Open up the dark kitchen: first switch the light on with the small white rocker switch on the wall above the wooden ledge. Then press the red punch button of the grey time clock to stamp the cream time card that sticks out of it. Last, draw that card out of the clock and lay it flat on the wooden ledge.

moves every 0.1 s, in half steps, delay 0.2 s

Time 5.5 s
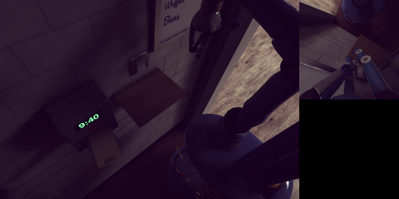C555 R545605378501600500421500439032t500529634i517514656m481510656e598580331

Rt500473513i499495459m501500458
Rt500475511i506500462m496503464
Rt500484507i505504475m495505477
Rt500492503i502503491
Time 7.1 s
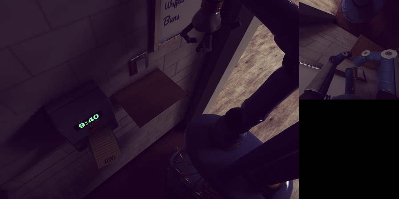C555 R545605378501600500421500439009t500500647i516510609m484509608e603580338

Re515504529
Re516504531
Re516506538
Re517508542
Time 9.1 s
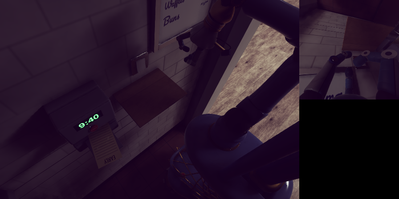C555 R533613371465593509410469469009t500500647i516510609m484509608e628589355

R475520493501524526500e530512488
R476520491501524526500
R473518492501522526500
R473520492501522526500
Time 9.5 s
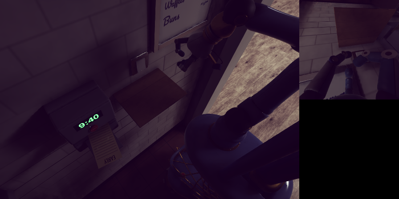C555 R527617370451586517413453484009t500500647i516510609m484509608e634592352

R472520494501524526500
R474518495501524526500
R474518497503522527500
R473518499503522527500
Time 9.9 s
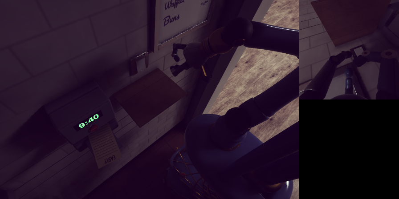C555 R520621368440575527421438497009t500500647i516510609m484509608e637592346

R473518499502522524500
R473518499502524524500
R471520498501524526500
R470520495503522527500
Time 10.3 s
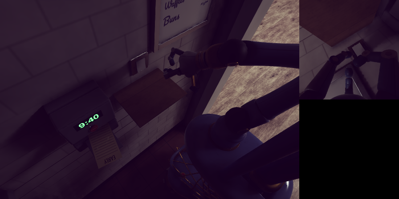C555 R514624368433563539434425508009t500500647i516510609m484509608e636591336

R471520498503522527500
R470520502501522526500
R466518505502522524500e447490423
R462518510504524525500e434492419
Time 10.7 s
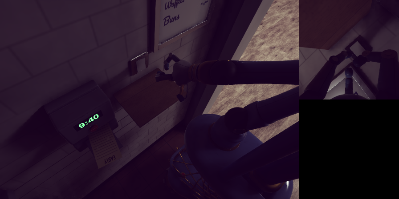C555 R508628368430550552451414517009t500500647i516510609m484509608e630589320

R461520514502522524500e426498418
R465516515501518522500e429504427
R471512515500514517500
R481508512502510513500
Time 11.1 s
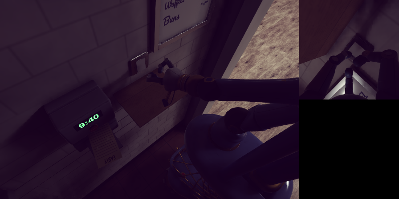C555 R500632371432537564470407522009t500500647i516510609m484509608e615588304

R487504508501506509500
R495502502501504504500
hold
hold
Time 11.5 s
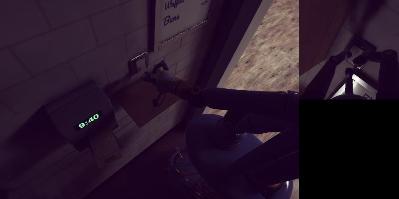C555 R496633373434531568479405523009t500500647i516510609m484509608e608589298

hold
R495496509
R490496516
R490496516
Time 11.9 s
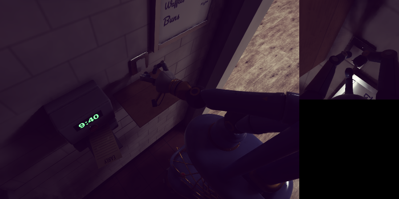C555 R496633373434531569479405523009t500500647i516510609m484509608e607589298

R491496512
R495498509
R495500509
R495500507
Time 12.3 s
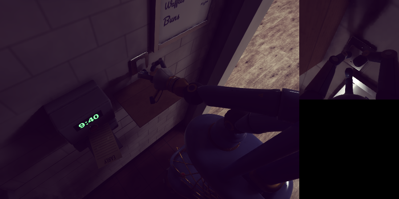C555 R494633376434531569479405524009t500500647i516510609m484509608e604588300

R496498505e497492514
R495498507e498492516
R494498506
R494500504
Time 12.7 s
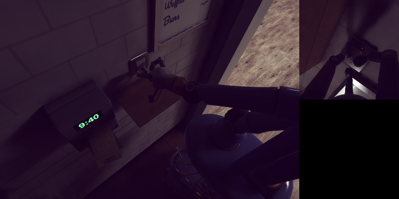C555 R493633377434531569479405524009t500500647i516510609m484509608e604587302

hold
hold
hold
hold
hold
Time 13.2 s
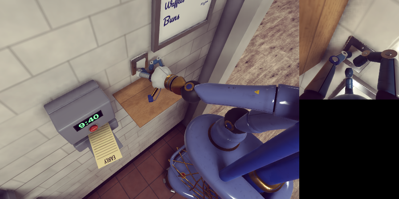C555 R492633378434531569479405523009t500500647i516510609m484509608e603587302

R500500500
R503500497
R510500491
R514500484
R516500480
R515500482
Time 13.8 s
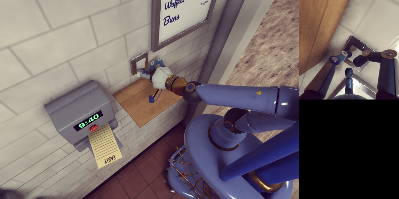C555 R494633376434531569479405523009t500500647i516510609m484509608e605588301

R510500491
R503500497
hold
R500500500
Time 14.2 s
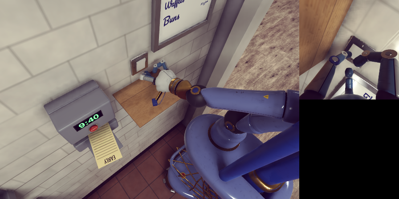C555 R496633373434531569479405523009t500500647i516510609m484509608e608589299

R501500498
R502500488
R503500475
R504500461
R503502450e523498513
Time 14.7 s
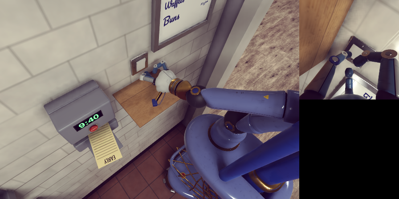C555 R496633372434531569479405523009t500500647i516510609m484509608e610589299

R498502440e520490533
R493502431e510486538
R486502427e494482540
R480502425e479478546
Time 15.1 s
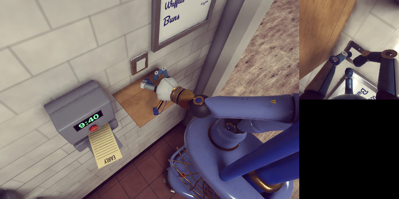C555 R496633360434531569480405523009t500500647i516510609m484509608e614588304

R474502425e464480540
R470502425e448478543
R465504426e426474556
R461508431e404476571
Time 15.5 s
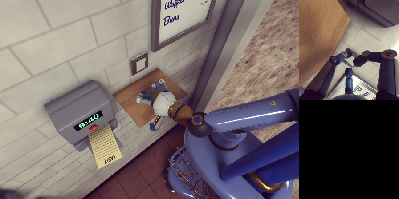C555 R492633345435531569479405523009t500500647i516510609m484509608e607584313

R460506441e380482595
R462502452e355498624
R459498460e352518608
R450506456e360534562
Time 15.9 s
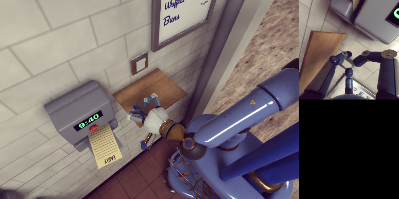C555 R485634330435532569479405524009t500500647i516510609m483509608e583580333

R442508449e377540521
R441508447e393544497
R441508447
R440508448
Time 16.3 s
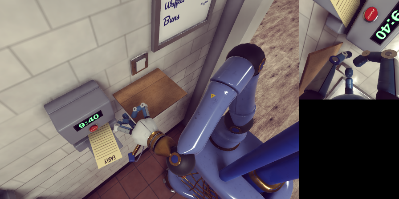C555 R474635321435532569479405524009t500500647i516510609m483509608e557588340

R441508451
R448506462
R455506473
R464504483e483514477
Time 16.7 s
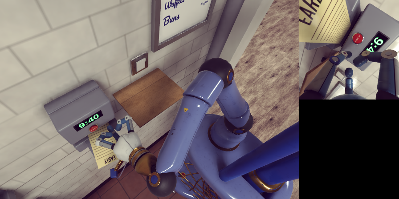C555 R462637310435532569479405524009t500500647i516510609m483509608e542597334

R474504489e494506481
R489500496
hold
R499498502
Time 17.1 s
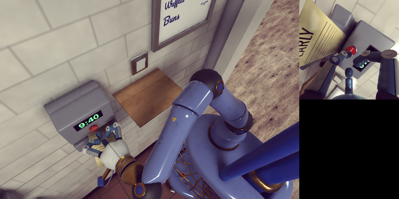C555 R455638307435531569479405524009t500500647i516510609m483509608e540599330

hold
R497500501
R495502507
R491502514
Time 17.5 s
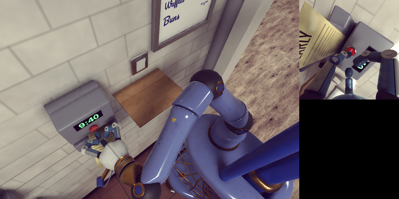C555 R455638307434531569479405523009t500500647i516510609m483509608e540599330

R490500516
R491500514
R491500512
R492500510
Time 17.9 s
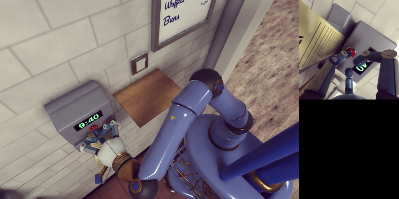C555 R453638310434531569479405523009t500500647i516510609m483509608e540599331

R495500507
R495500507
R495500507
R495500509
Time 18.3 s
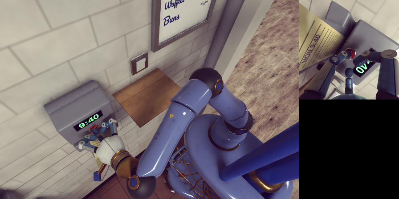C555 R452638311434531569479405523009t500500647i516510609m483509608e540599332

R495500509
R492500510
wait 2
R499498504
R504498495
R512496485
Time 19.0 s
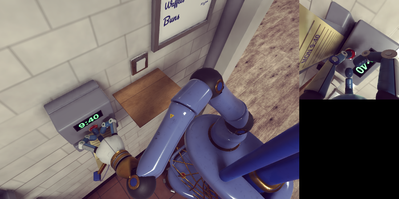C555 R452638311434531569479405524009t500500647i516510609m483509608e540599332

R522496476500498500500
R530494470501492503500
R536490471503486503500
R544486480504478506500
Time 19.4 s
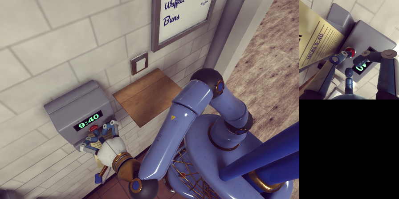C555 R455637307434531568479405523009t500500647i516510609m483509608e541597331

R549486488504474506500e561458526
R553492494505472508500e570458525
R553498494505472508500e577460517
R553504496507472511500e582462509
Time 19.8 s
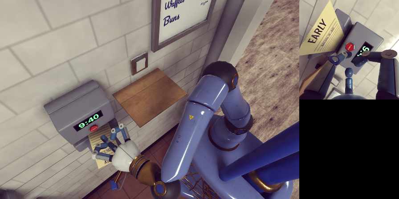C555 R464635303422526557480403517009t500500647i516510609m483509608e553589334

R554508498506472513500e585466501
R553514500506474513500e588472492
R551518499504474512500
R544520501505478510500
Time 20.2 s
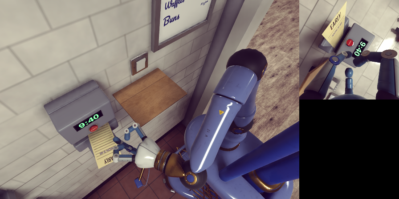C555 R475636302410515540487401508009t500500647i516510609m483509608e571582334

R537520503504482508500
R526518503502486505500
R519512505503490503500
R509506503
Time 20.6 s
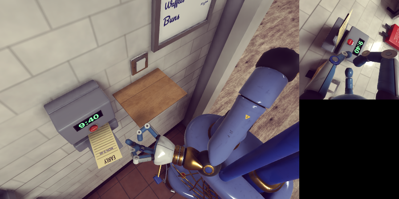C555 R484640301404507526494400503009t500500647i516510609m483509608e585580329

R502502501500498500500
hold
hold
hold
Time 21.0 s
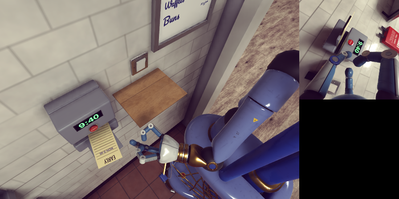C555 R485641302403506522495400502009t500500647i516510609m483509608e588580328

R500498500e515506493
Re537516481
Re553526472
Re553530472
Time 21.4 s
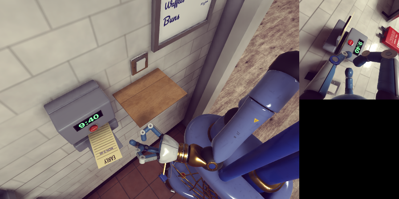C555 R485641302403506522495400502009t500500647i516510609m483509608e591581327

R499500502e541526481
Re523516489
R500500500
hold
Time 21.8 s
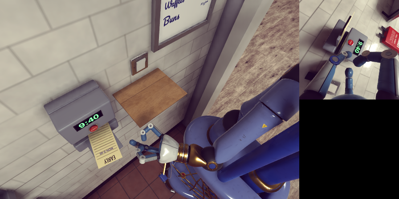C555 R485641302403506523495400502009t500500647i516510609m483509608e600586322

hold
hold
Rt500493503i502501506m499501507
Rt500470508i512506525m489507526
Rt500447507i534519538m466520538
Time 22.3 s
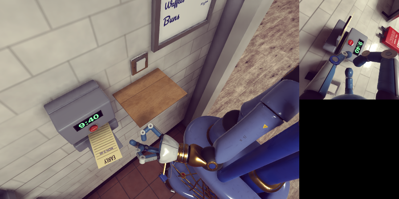C555 R485641302403506522495400502009t500500647i516510609m483509608e600586322

Rt500431498i549528531m451528531
Ri543525514m456525514
Rt500467492
Ri510506498m490506498
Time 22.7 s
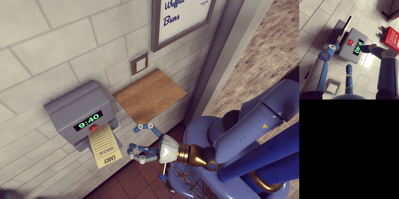C555 R485641302403506523495400502107t500439653i554531648m446531648e599586322

hold
Rt500499499i501501500
R501500498500502500500
R499500496500504500500t500502500i499499500m501499500
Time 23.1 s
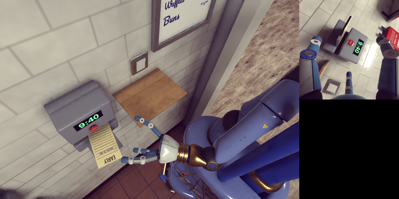C555 R485641302403506523495400502142t500418647i570541646m430541647e600586322

R498502493500506500500t500503501i496497502m504498502
R496504492499508502500t500501500i499500500m501500500
R496504488501510503500t500504500i496498500m504498500
R495506485501512503500t500509502i488493503m512493503e366512564
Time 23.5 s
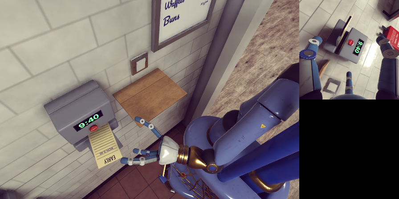C555 R485641301403506526495400502142t500421647i569539647m431540647e592586326

R497506486499512502500t500499499i501500499m499500499e372524549
R497506486499514502500t500502499i499499499m501499499
R495506485501514503500i501501498m499500498
R493508483502514501500t500504500i497499499m503499499
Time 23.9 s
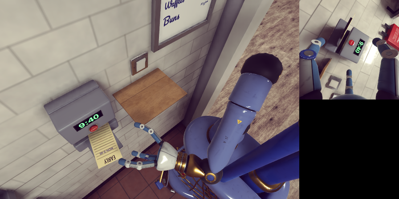C555 R484642298406505534496400503132t500425648i563536648m437537648e568589335

R493506485502514501500t500504500i497498500m503498500
R494504487501514503500t500506500i496498500m504498500e458520474
R494506487501514503500t500510500i497498500e466518471
R495506485501512503500t500509500i496498500m504498500e470518470
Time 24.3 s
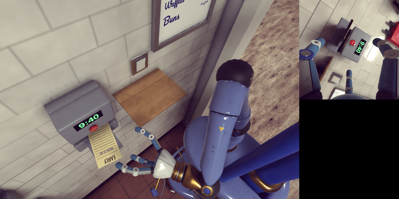C555 R483644295410504543496400503126t500428647i561535647m438536647e556594332

R492506487499512502500t500508500i492496500m508496500e472518471
R492506487499514502500t500502501i490494501m510494501e475518470
R492506487500514500500t500494500i501500500m499500500e477518468
R492506487502512501500t500498500i499499500m501499500e481518470
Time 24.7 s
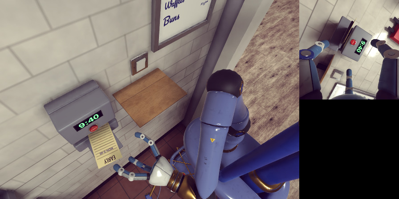C555 R482645293414503552498400503110t500439647i555532647m445532647e550598325

R491506488502512501500t500506499i498499499m502499499e483518470
R491506490501514503500t500512499i492496499m508495499e483518470
R491506490499514502500t500512500i491495500m509495500e484518469
R489504490500514500500t500503500i494497500m506497500e486518469
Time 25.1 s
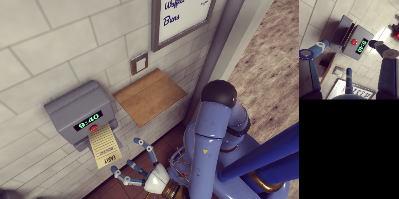C555 R480646290420502560499400502104t500440647i552530647m448530647e546602319

R487506489500516500500t500494500i499500500m501500500e486520467
R486506491502516501500t500498500i497498500m504498500e487522465
R485506488502516501500t500506500i496497500e490520462
R485506488500516500500t500513500i495497500m505497500e495520460
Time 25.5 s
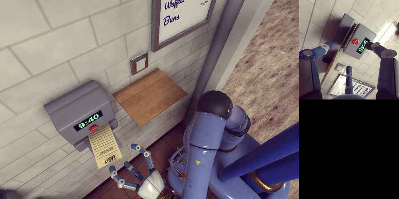C555 R477648288428502569499400502092t500443647i546527647m454527647e543606312

R483506488500516500500t500512500i492495500m508495500e499520457
R483506488502516501500t500511500i495497500m505497500e500522458
R483506488502516501500t500505500i496497500m504497500e500524458
R485506488500514500500t500505500i496497500m505497500e502524458
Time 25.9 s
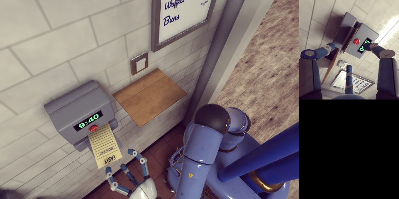C555 R474649286437502577500400502074t500455647i539523647m461523647e542610303

R486504491499514502500t500505500i495497500e504522461
R490502492499516502500t500505500i495497500m505497500e504524461
R492502493502516501500t500506500i495498500m505497500e504526459
R494502494502516501500t500506500i494497500m506497500e505526462
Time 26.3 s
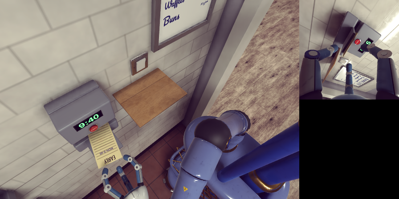C555 R471650284446501584501400502062t500462647i535520647m466520647e542616294

R495502496500512500500t500506500e506520470
R497500501500506500500t500506500i495497500m505497500
R497500509t500506500i495497500m505497500e506500496
R492498516t500506500i495497500m505497500e506494500
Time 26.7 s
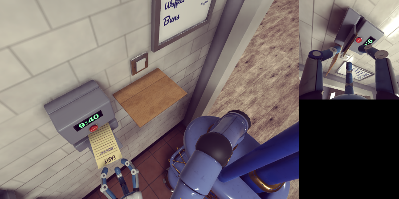C555 R470651283455500589501400501049t500469647i529517647m471517647e543620288

R491498518t500506500i495497500m505497500e506492502
R491500518t500505500i495497500m505497500e506492502
R494502517i495497500m505497500e506494500
R495500513t500504498i495497498m505497498e507494498
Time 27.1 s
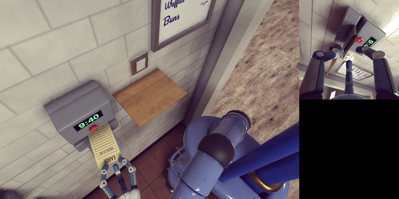C555 R469650286455500590501400500035t500476647i523513647m477513647e545619289

Rt500501500i499499500m501499500
R499500502i499499500m501499500
Rt500499501
hold
